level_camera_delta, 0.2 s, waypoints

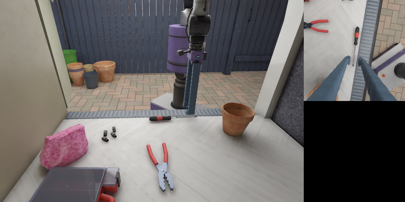R 201 467 796, -1 100 0, -8 0 100, 46. Camera 1043, 0 47 88, 100 0 0

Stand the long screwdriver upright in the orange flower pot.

R498511498500501500500
